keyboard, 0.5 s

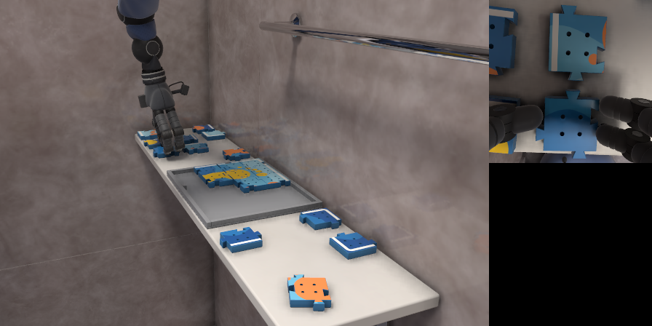R -200 387 1236, 16 99 1, 40 -5 -92, 52, tips 0 -38 163, 15 37 163, -15 36 164. Base. Camera 403, 0 33 94, 100 0 0

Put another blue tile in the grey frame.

> f3 x16 thumb 0 10 -4 index 0 -11 -4 middle 0 -10 -4
